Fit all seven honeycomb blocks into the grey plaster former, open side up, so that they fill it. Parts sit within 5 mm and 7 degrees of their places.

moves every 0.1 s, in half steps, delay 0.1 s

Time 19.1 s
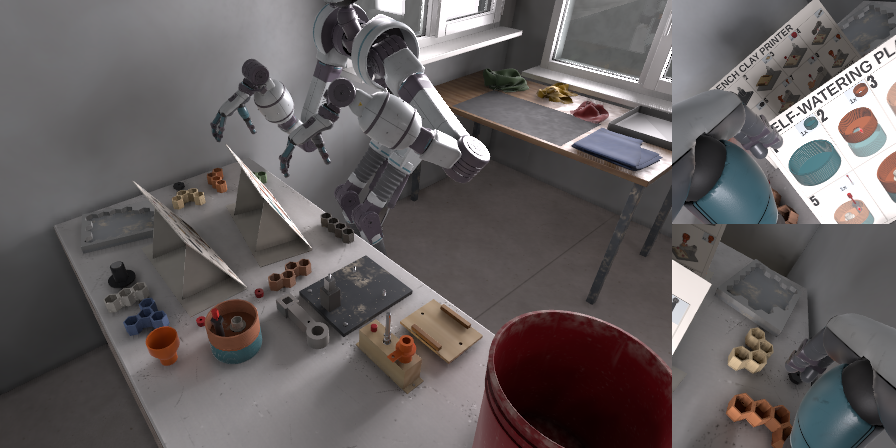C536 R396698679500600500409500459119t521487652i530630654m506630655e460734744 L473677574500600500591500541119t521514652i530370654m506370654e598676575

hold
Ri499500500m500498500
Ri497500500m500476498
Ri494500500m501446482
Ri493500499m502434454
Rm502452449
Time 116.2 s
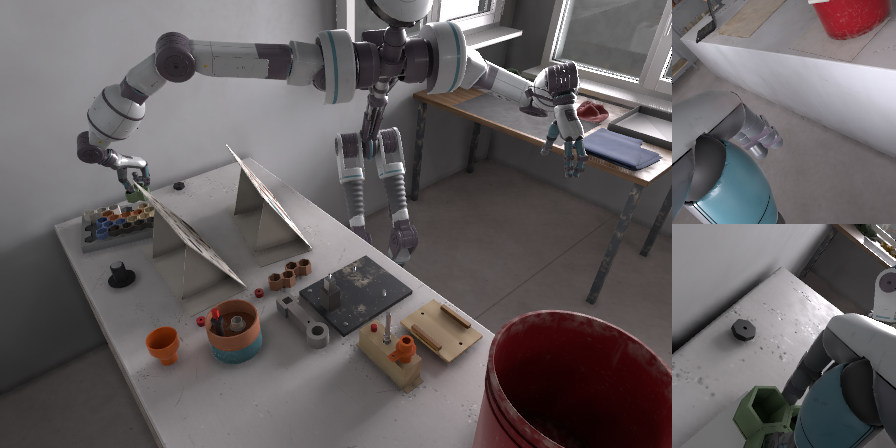C536 R305728623501600501569498572013t521534653i523580654m509555579e376606608 L670677573500600500480500598119t521514652i530370654m506370654e697676695

R443518471498478504500
R463518482500486504500
R482512491
R494506496498498502500
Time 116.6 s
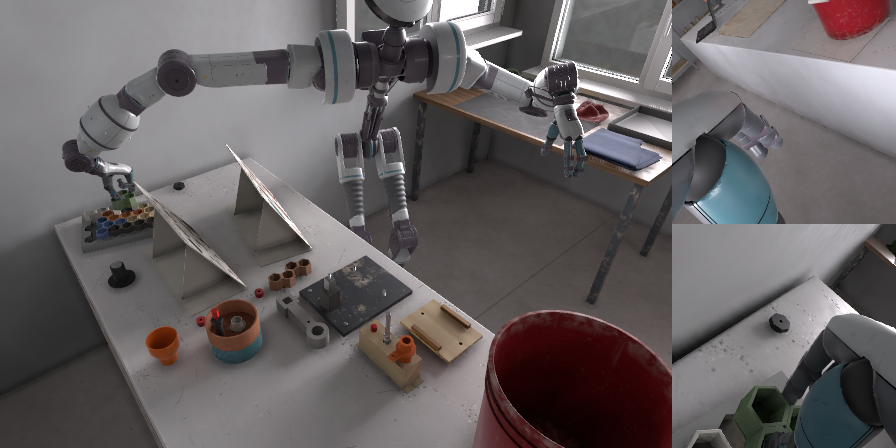C536 R296731619501600501561499579013t521534653i523580654m509555579e374616611 L670677573500600500480500598119t521514652i530370654m506370654e697676695

hold
hold
R498502500500502500500t504527491m500501500
R496506500
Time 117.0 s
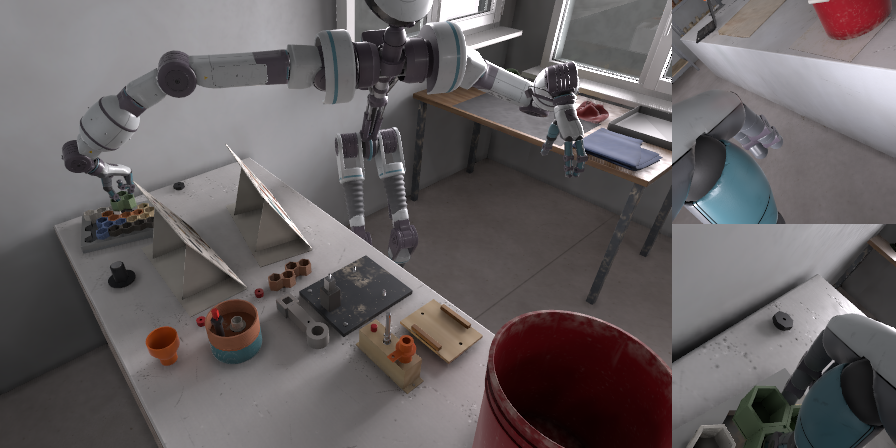C536 R296731619500600500561500579013t521534653i523580654m509555579e374616611 L670677573500600500480500598119t521514652i530370654m506370654e697676695

R496510500498504498500
R496508500
R498510500
R498510498
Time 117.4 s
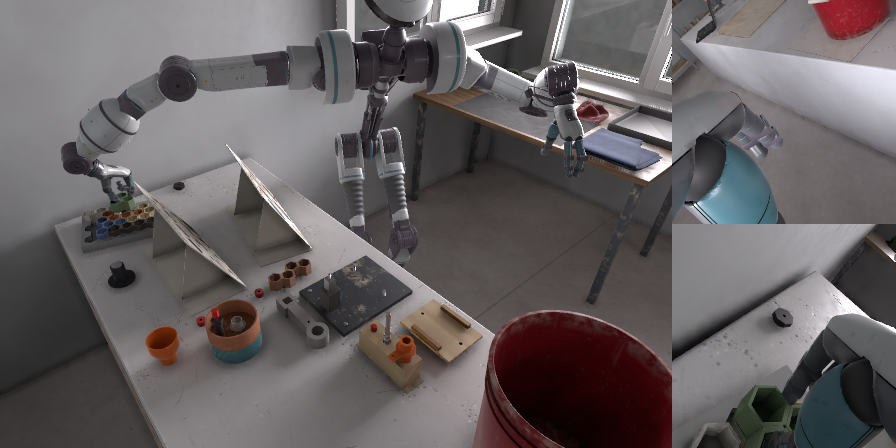C536 R295733619501600499562500578014t522534653i523581654m509556579e374620613 L670677573500600500480500598119t521514652i530370654m506370654e697676695

R500510498
R500510500
R500514502
R500520502
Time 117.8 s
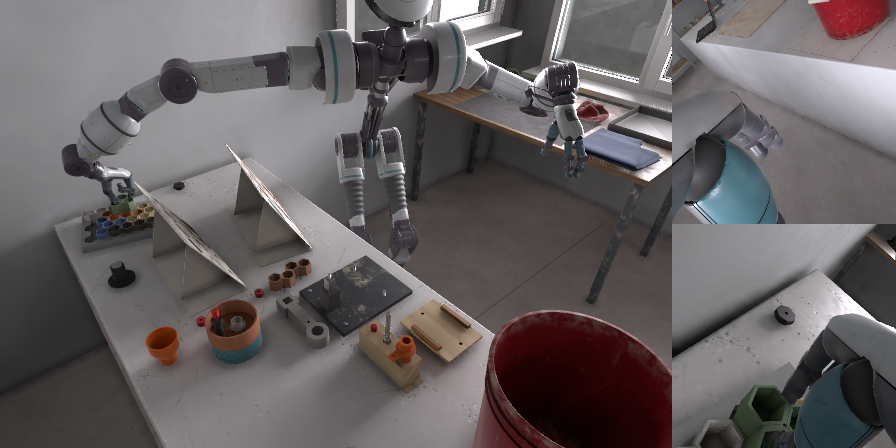C536 R295736619501600499562500578013t522535653i523581655m509556579e373623613 L670678573500600500480500598119t521514652i530370654m506370654e697676695

R498522500
R498516500
R500512500
R500510500
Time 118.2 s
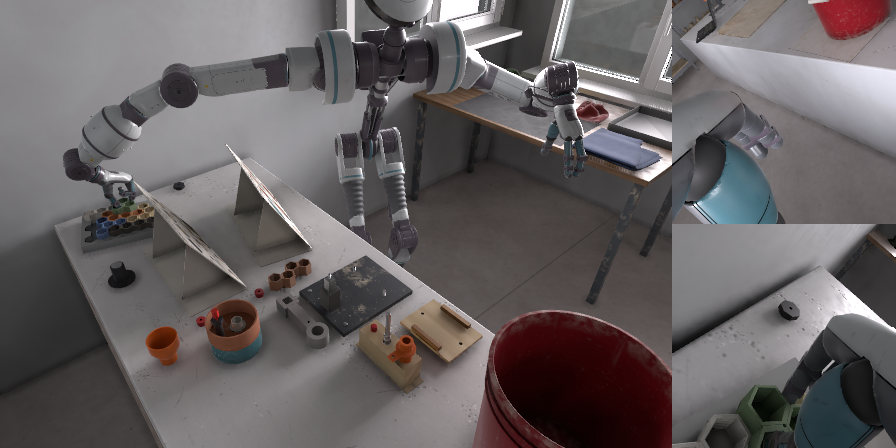C536 R295739619501600499562500578013t522535653i523581655m509556579e373627615 L670677573500600500480500598119t521514652i530370654m506370654e697676695

R500512500
R498516500
R498520500
R496522502
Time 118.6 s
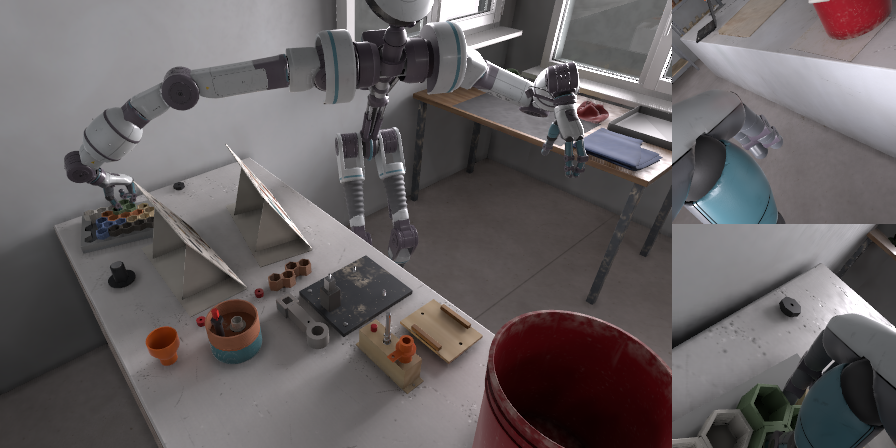C536 R296741618501600500562500578013t522535653i523581655m509556579e373630615 L670678573500600500480500598119t521514652i530370654m506370654e697676695

R496522502
R498512500
hold
hold
